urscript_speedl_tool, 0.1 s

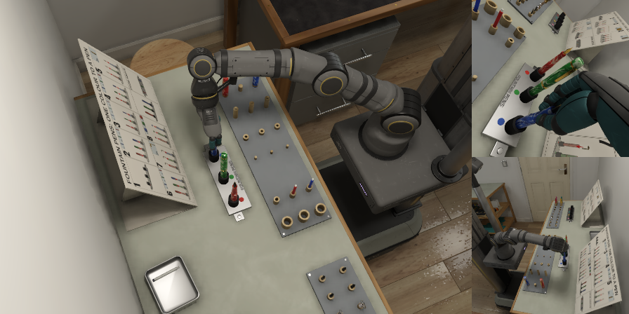R -18 1183 610, 0 100 0, 17 0 -99, 4, tips 13 30 104, 18 47 105, 4 47 105. Base. Camera 2148, 3 90 43, 100 -3 0

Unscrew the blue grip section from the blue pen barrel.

speedl(in_tool([0.000, 0.000, 0.000, 0.00, 0.00, 0.00]), a=5)
rq_move(255)
set_thumb([0.011, -0.002, 0.009])
set_index([0.000, 0.000, 0.000])
set_middle([0.000, 0.000, 0.000])
set_base([0.000, 0.000, 0.00])
